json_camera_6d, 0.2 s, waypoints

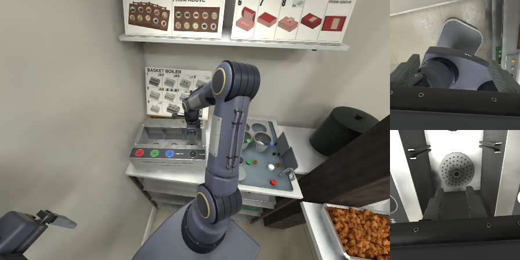R -17 32 798, -1 67 74, 1 -74 67, 34. L -312 258 283, 0 67 75, 40 -68 61, 110. Base. Head -47 48. Camera 764, 0 -67 -75
{"right": {"position": [-0.017, 0.032, 0.798], "rotation": [-1.000, -0.015, 0.003, 0.013, -0.745, 0.667], "gripper": 0.034}, "left": {"position": [-0.312, 0.258, 0.283], "rotation": [-0.919, -0.295, 0.262, 0.395, -0.685, 0.612], "gripper": 0.110}, "base": [0.000, 0.000, 0.000], "head": [-0.819, 0.839]}

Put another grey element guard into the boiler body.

{"right": {"position": [0.006, 0.022, 0.758], "rotation": [-0.999, -0.007, -0.048, -0.026, -0.744, 0.668], "gripper": 0.038}, "left": {"position": [-0.312, 0.258, 0.283], "rotation": [-0.919, -0.296, 0.262, 0.395, -0.686, 0.611], "gripper": 0.110}, "base": [0.000, 0.000, 0.000], "head": [-0.819, 0.839]}
